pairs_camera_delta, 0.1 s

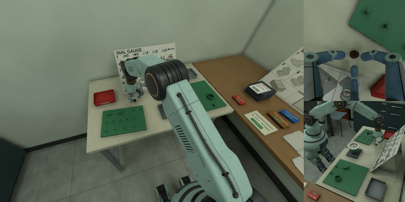R -121 -18 831, 0 64 76, -98 15 -13, 36, tips 0 -31 134, 21 12 133, -20 11 133. Base. Head -17 50. Camera 649, 0 -64 -77

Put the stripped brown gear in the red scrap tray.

position x=+0 y=+3 z=+3 grip=-9 thumb thumb_x=+0 thumb_y=+7 thumb_z=-1 index index_x=-4 index_y=-2 index_z=+0 middle middle_x=+3 middle_y=-2 middle_z=+0 | base forward=+0 left=+0 turn_left=+0.0
